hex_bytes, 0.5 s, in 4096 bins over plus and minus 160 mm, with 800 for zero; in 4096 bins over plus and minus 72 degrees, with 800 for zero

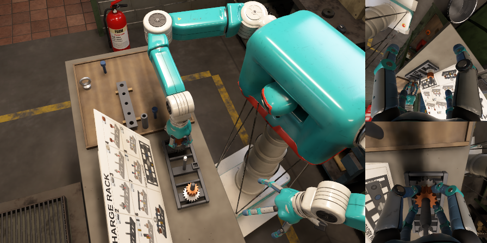R 17 932 509, 0 100 0, 86 0 -51, 30, tips 0 -22 123, 22 0 122, 0 21 123, -21 0 122. L 264 815 235, -34 92 20, 20 28 -94, 126, tips 0 73 123, 73 0 123, 0 -73 123, -73 0 123. Camera 1005, 3 85 53, 100 -3 0

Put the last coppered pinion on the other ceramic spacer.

7FF7FF7EC800800800B4A8006CF8839757DA8B87E699D8D26637DA8DE800800800800800800000800800800800800800800800800800800800
